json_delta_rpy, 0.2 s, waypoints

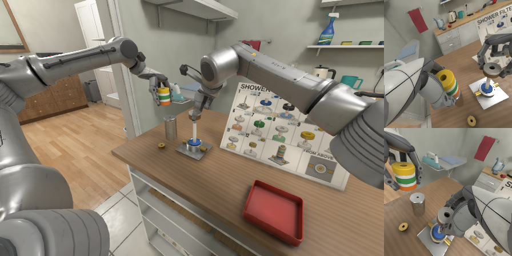R 580 361 1050, -11 32 -94, 94 34 1, 40, tips 14 20 134, 26 76 135, 7 77 135, -12 46 60. L 562 512 1081, 0 -28 -96, -100 0 0, 40, tips 14 -21 134, 26 -77 136, 7 -77 135, -11 -47 60. Head 35 28. Camera 129 57 1279, 72 51 -47, 58 -81 0

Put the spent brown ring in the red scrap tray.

{"right": {"position": {"x": -0.2, "y": -0.8, "z": 18.0}, "grip": 0.24, "thumb": {"thumb_x": 2.0, "thumb_y": 21.2, "thumb_z": -5.0}, "index": {"index_x": -1.3, "index_y": -10.8, "index_z": -1.9}, "middle": {"middle_x": -0.2, "middle_y": -10.1, "middle_z": -3.0}, "ring": {"ring_x": 0.0, "ring_y": 0.0, "ring_z": -0.1}}, "left": {"position": {"x": -0.2, "y": 0.0, "z": 0.4}, "grip": 0.24, "thumb": {"thumb_x": 0.0, "thumb_y": -21.5, "thumb_z": -4.9}, "index": {"index_x": -1.3, "index_y": 10.2, "index_z": -2.1}, "middle": {"middle_x": 0.4, "middle_y": 9.8, "middle_z": -3.0}, "ring": {"ring_x": 0.0, "ring_y": 0.6, "ring_z": 0.1}}}
